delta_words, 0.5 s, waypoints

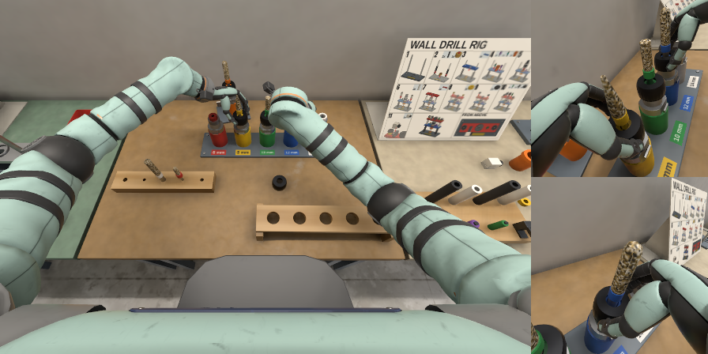R 91 470 467, -22 88 42, 90 1 44, 38, tips 11 12 104, 20 63 105, 6 63 105. L -76 471 470, 38 88 -28, -58 -1 -81, 38, tips 15 -13 105, 20 -62 106, 5 -64 105. Base. Head 0 56. Camera 1395, 0 87 49, 100 0 0

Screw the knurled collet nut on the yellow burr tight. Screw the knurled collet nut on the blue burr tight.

R left 1 down 1 away 1 ccw 8 tipright 1 open 5t500497500i500503500m500503500 L left 1 away 2 ccw 8 open 5t500502500i500497500m500497500 B500500500
